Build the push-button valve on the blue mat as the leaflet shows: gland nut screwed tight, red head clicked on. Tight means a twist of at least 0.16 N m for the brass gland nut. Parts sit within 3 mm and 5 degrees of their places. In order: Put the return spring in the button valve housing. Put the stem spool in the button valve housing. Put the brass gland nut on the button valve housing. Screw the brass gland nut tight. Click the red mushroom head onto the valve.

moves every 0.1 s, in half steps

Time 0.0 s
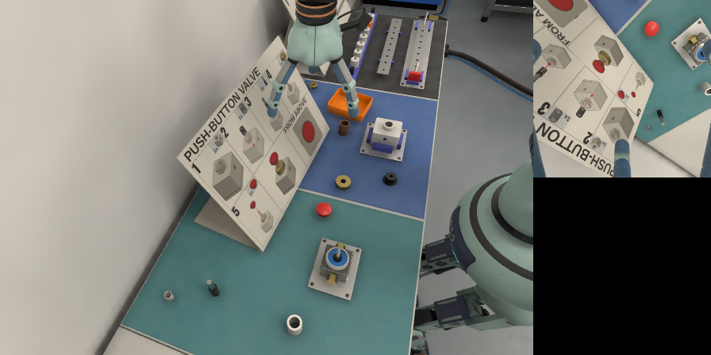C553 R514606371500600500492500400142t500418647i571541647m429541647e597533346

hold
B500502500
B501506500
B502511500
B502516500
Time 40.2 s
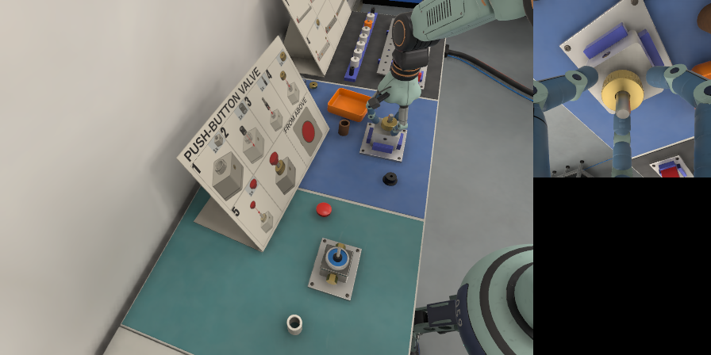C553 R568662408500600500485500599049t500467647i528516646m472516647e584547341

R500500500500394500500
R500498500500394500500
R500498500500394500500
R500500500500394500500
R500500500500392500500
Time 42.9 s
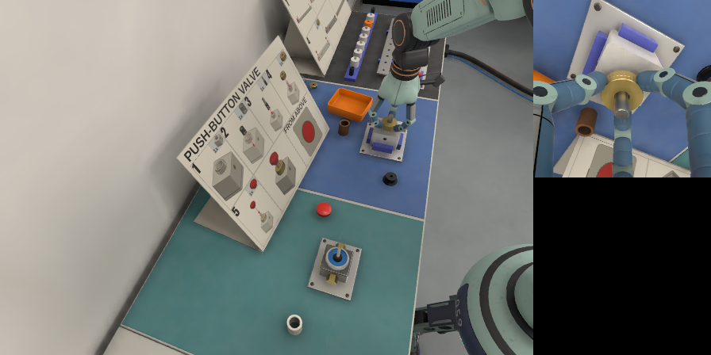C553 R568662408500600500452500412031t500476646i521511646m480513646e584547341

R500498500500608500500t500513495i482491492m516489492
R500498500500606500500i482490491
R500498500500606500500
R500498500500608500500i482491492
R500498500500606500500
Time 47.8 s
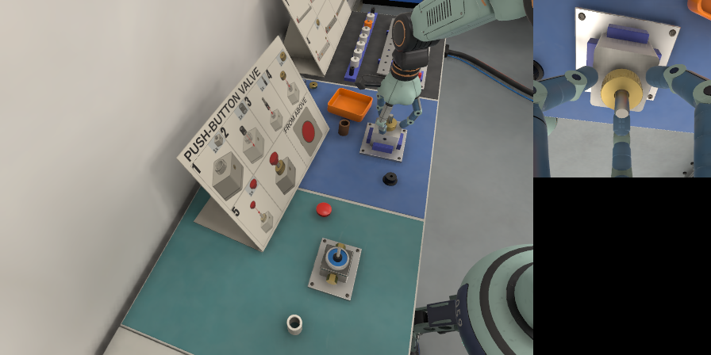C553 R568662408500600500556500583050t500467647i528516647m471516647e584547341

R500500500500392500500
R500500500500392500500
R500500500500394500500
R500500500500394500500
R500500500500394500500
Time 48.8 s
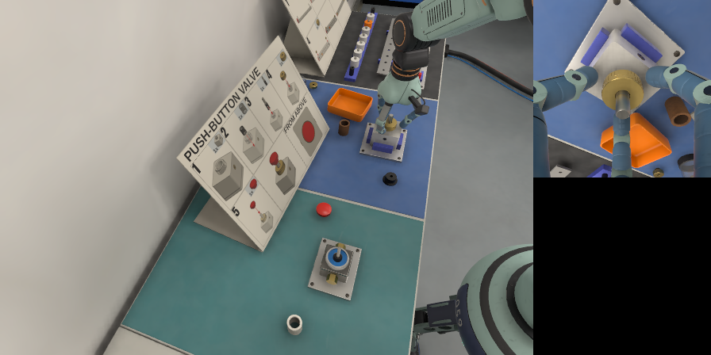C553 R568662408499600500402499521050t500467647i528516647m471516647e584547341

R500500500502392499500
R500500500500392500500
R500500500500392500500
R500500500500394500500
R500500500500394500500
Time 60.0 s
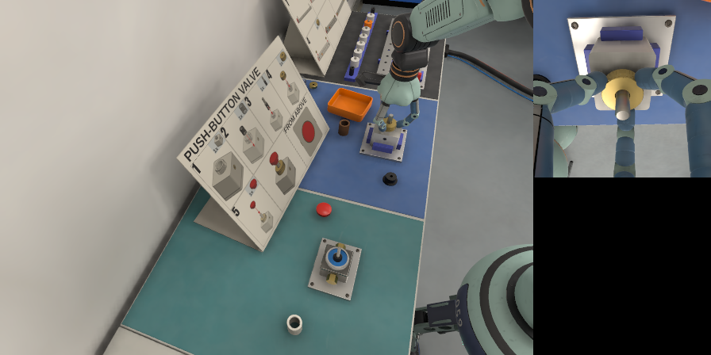C553 R567663408500600500580500560031t500476646i522508645m482515645e583547341

R500500500500516500500
Rt500516493i476497489m514480490
hold
Rt500515493i477499490m513479490
Rt500508497i489497496m508491496
Rt500501500i500499500m501500500
Rt500498500i502501500m499501500
Rt500496500i503503500m496501500
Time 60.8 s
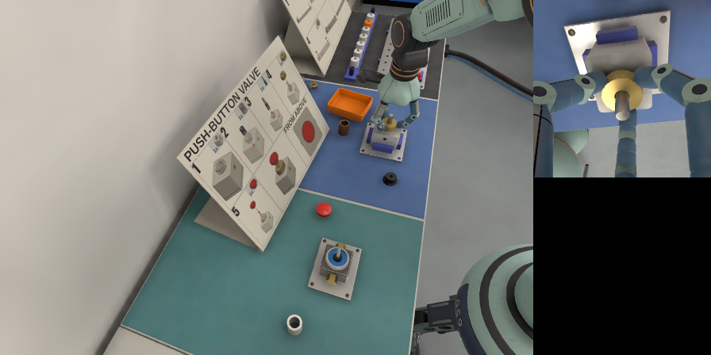C553 R567663408500600500584500554034t500475646i524507646m481518646e583547341

Rt500489500i508508500m489503500
Rt500487500i511511500m487503500
Rt500491501i508509501m490501501
Ri503505501
hold
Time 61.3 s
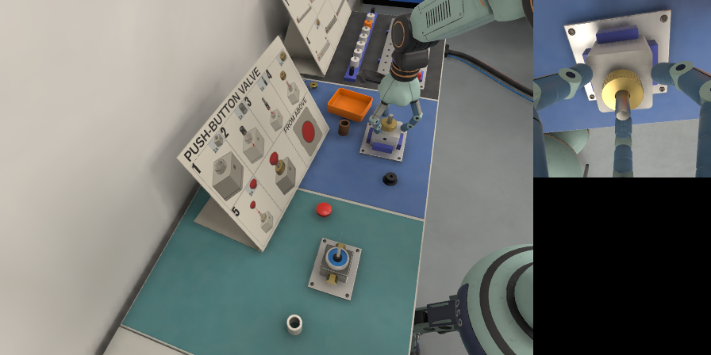C553 R567663408500600500584500554060t500462647i533519647m468520647e583547341

hold
R500490500
R500474500
R499454498
R495436496500496500500
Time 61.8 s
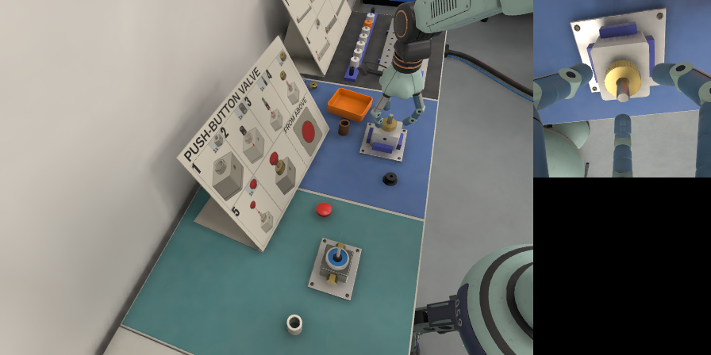C553 R567655408500600500584500555060t500462647i533519647m468520647e584545338

R485428484500490500500
R470436465500486500500
R456452447500482500500
R446474435499476498500
R441490426497474499500
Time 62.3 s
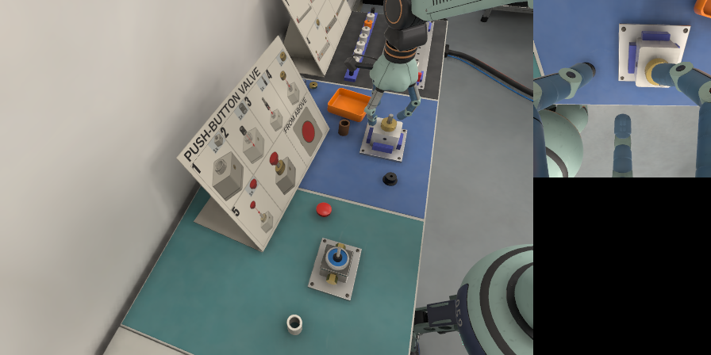C553 R556642395500600501573499569060t500462647i533519647m468520647e585539325

R438500426498474501500
R438502426498472501500
R438502426498470501500
R438500426498468501500
R437502424500468500500
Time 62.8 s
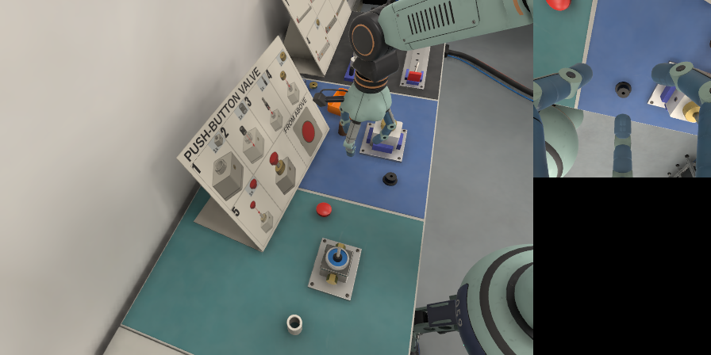C553 R539643374500600501550499586060t500462647i533519647m468520647e583536314

R438508423500470500500
R440518425498472501500
R445534433498474501500
R455552446498476501500
R467558460498478501500
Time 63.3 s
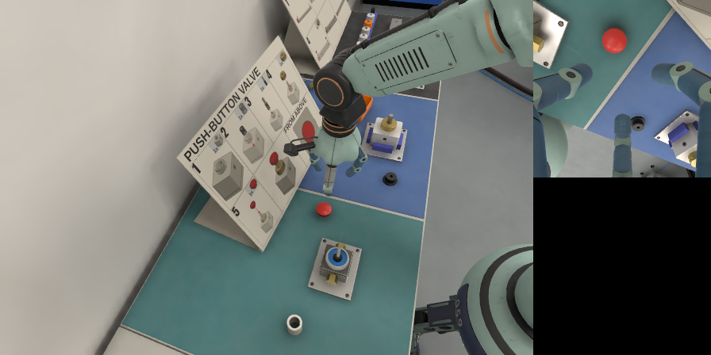C553 R524652356501600501527499596060t500462647i533519647m468520647e578537310

R479550475498480501500
R490532488498488501500
hold
hold
R500500500
hold
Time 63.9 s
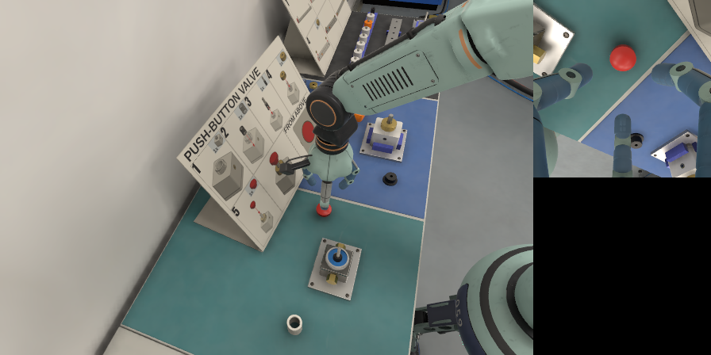C553 R522658353500600500520500598060t500462647i533519647m468519647e574539311

R498512501
R498528501
R497548499
R496564498
R498564497501498502500
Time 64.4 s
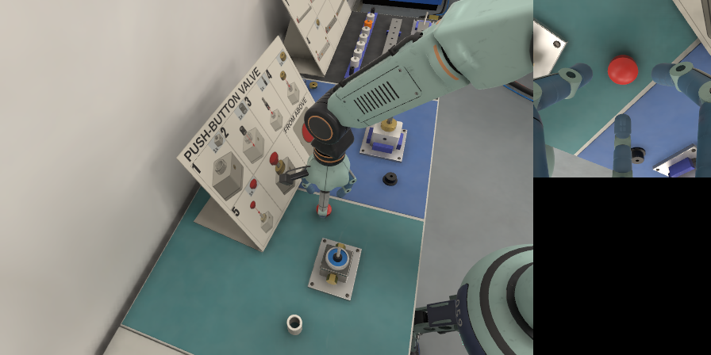C553 R521668353501600500520500598060t500462647i533519647m468519647e568543315

R499552498
R500538500
R501528502
R500518500
R500508500
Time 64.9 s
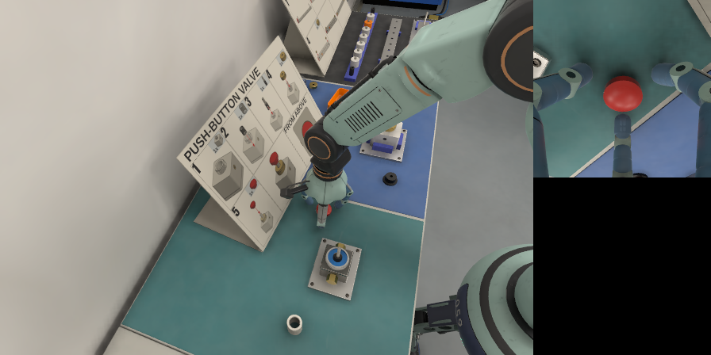C553 R521678353500600500519500598060t500462647i533519647m468519647e563547319

R500502500
hold
hold
Rt500513500i489494500m510493500
hold
Rt500513500i489493500m511493500
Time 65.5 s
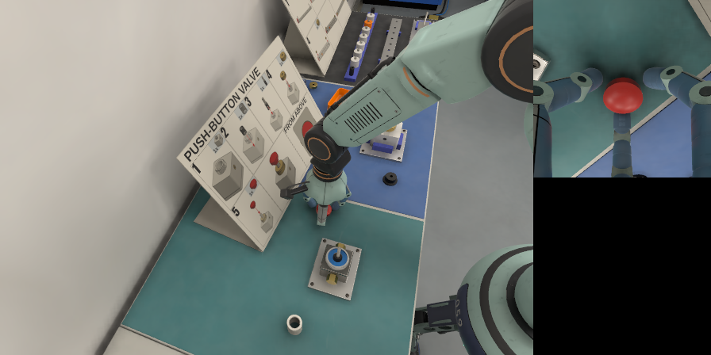C553 R521678353500600500519500598039t500473647i524514647m475514647e563547319

Rt500505498i495497498m505497498
Rt500513495i485491493m515491493
Rt500504499i496498499m504498499
Rt500509497i490494496m510494496
Rt500516493i481489490m519489490
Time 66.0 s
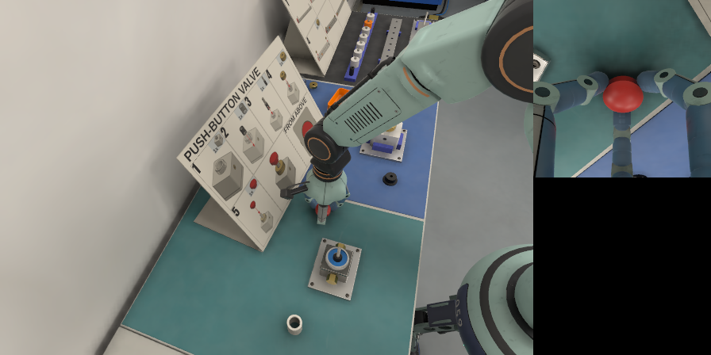C553 R521678353500600500519500598030t500478646i520512646m479512646e563547319

R500492500t500519491i476486486m524486486
R500478500t500517492i479487488m522488488
R500458500t500516493i480488490m520489490
R500438500t500515493i481488490
R500422500t500515494i482489491m519490491
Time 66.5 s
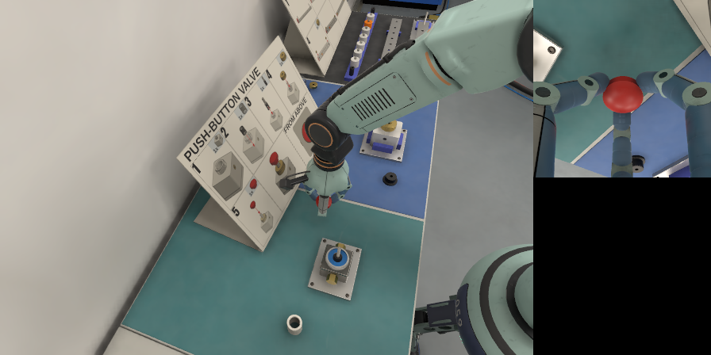C553 R521667353499600501519500598029t500478646i520512646m480511646e568543315

R501406502t500514494m518490491
R506404506
R515406516t500513494i483490492m517490492
R529426534i484490492m516491492
R545452554
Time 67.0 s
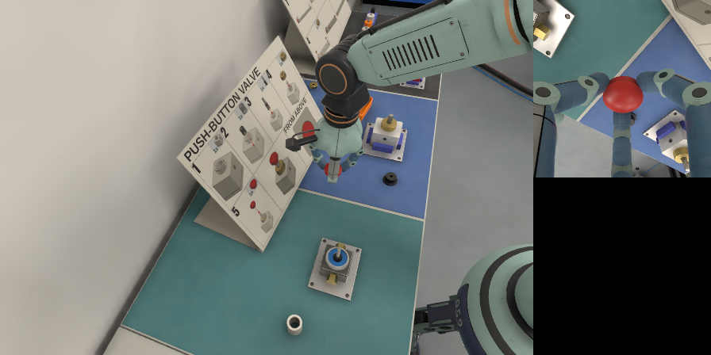C553 R526643359499600501519500598029t500478646i520512646m480511646e580536308

R554476570t500512495m516491493
R560492575
R565500579
R566500581i485491493
R566500581m515492493
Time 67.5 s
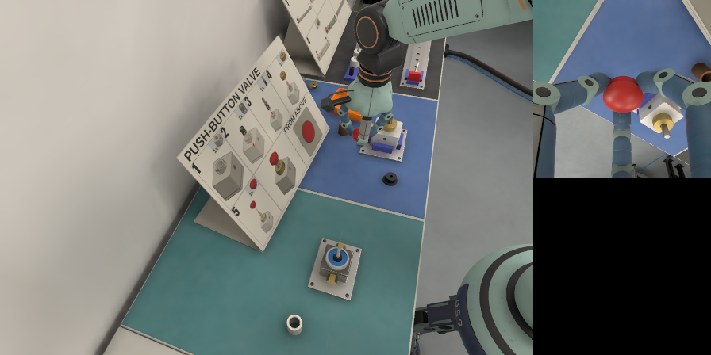C553 R544641380499600500519500598029t500478646i520512646m480511646e583536314

R566500581t500511495
R564500580i486491493
R566500581m514492493
R561500573
R553500563
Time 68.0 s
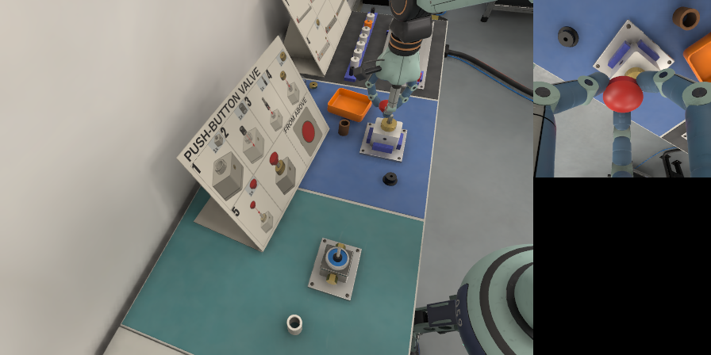C553 R562641401499600500519500598029t500478646i520512646m480511646e585539326

R538500547
R525500531
R515500519
R508502509
R505502504
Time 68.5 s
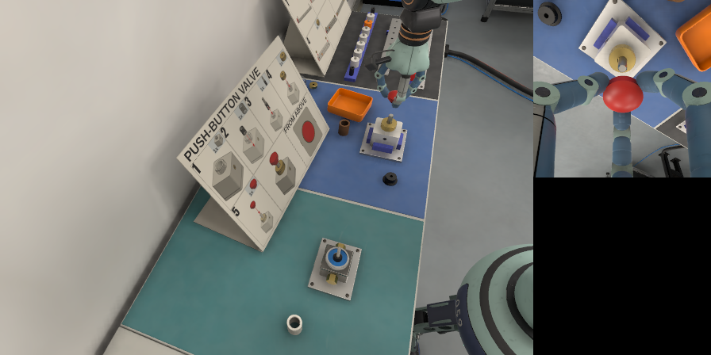C553 R567641408500600500519500598029t500478646i520511646m480511646e587541332

hold
hold
hold
R500518500
R502536499t500512495i485491493m515492493
R502542499499500498500
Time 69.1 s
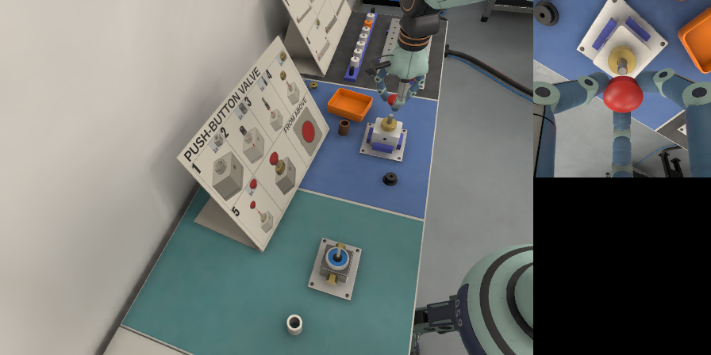C553 R567645408500600500519500598029t500478646i520511646m480511646e586542333

R500542500
R500530500
R500516500
R500510500
R500508500
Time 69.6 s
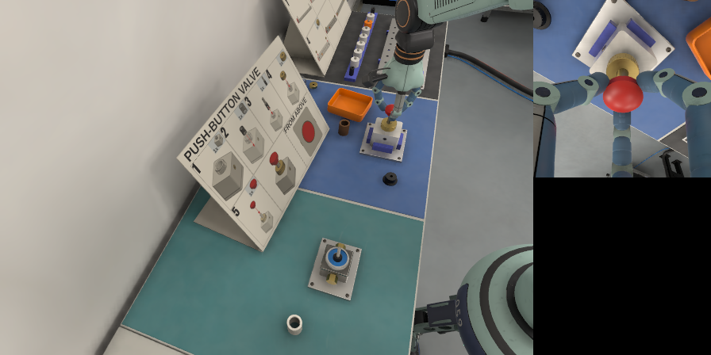C553 R567652408500600500519500598029t500478646i520512646m480511646e585544336

R500508500
R500510500
R499512498
R499512498
R500512500
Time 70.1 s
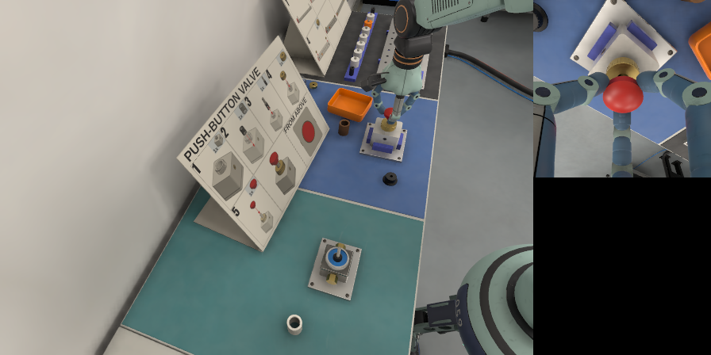C553 R567655408500600500519500598029t500478646i520512646m480511646e585545337

R500516500
hold
hold
R502506499t500513495i483491492m516491492
R502498499
R500494500
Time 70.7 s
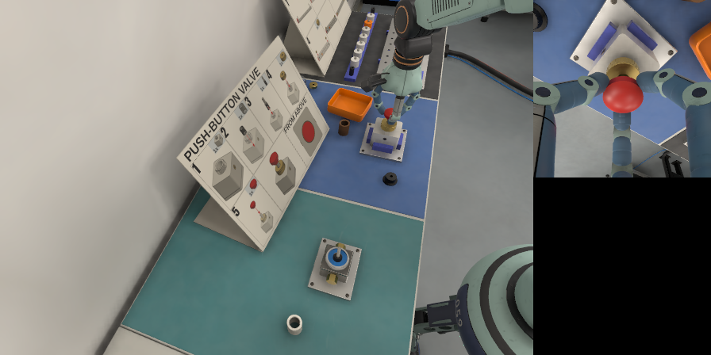C553 R567655408500600500519500598029t500478646i520512646m480511646e585545337

R500490500
R500490500
R500490500t500512495i485491493m515492493
hold
Rt500511495i486492493
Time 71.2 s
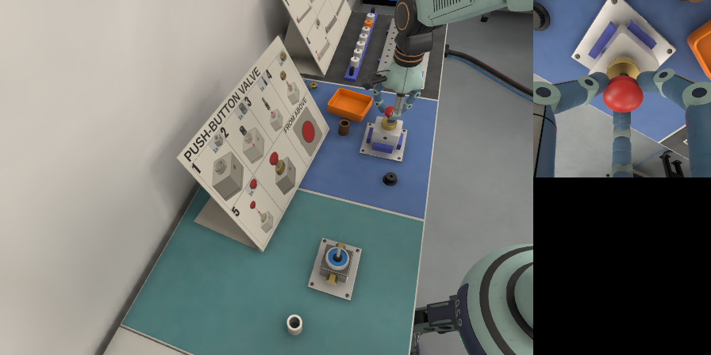C553 R567653408500600500519500598029t500478646i520512646m480511646e585544336

Ri486492494m514493494
Rt500510496m513493494
hold
R500500500
R500504500
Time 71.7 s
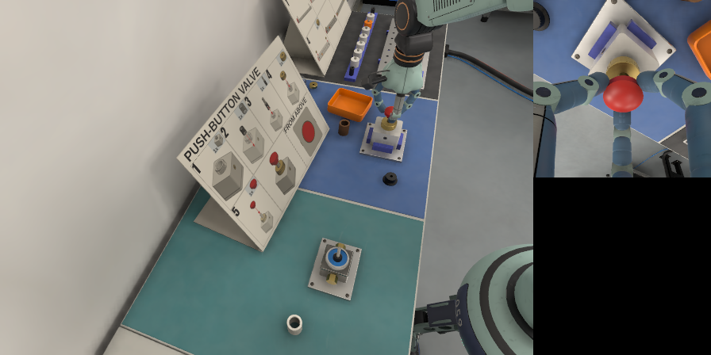C553 R567654408500600500519500598030t500478646i520512646m480512646e585544336

R500508500i487493494
R500508500t500509496m512494494
Ri488493494
Rm512494495
Rt500510496i487492494m513493494
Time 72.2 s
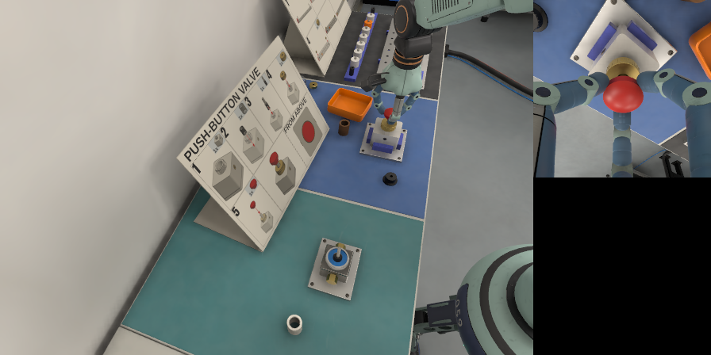C553 R567655408500600500519500598030t500478646i520512646m480512646e585545337

Rt500511495i485491493m514492493
Rt500509496i489493495m511494495
Rt500503499i496498499m504498499
Rt500499500i501501500m499501500
Rt500497500i503502500m497502500
Rt500495500i504502500m496502500
Rt500481500i515508500m485509500
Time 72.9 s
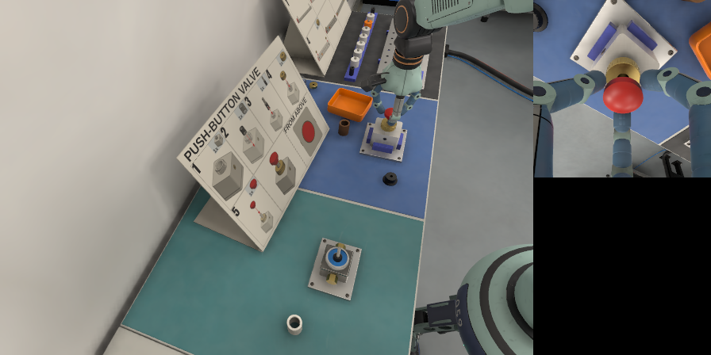C553 R567655408500600500519500598039t500473646i524514646m476514646e585545337

Rt500482500i515508500
Ri511506500m489506500
Rt500496500
hold
R500498500
R500482500
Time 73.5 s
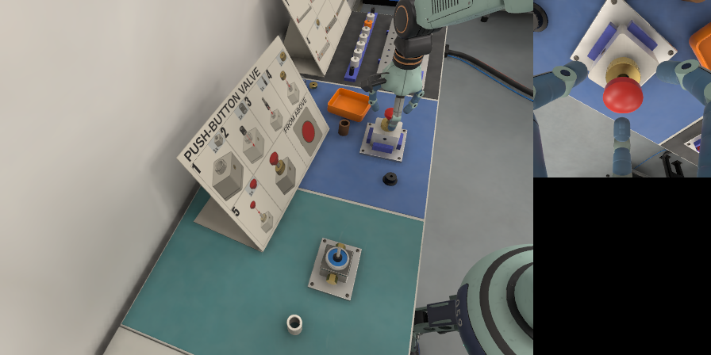C553 R567655408500600500519500598069t500457646i537521647m463521646e585545337

R500464500
R502450499
R504442500
R509436496
R513436494
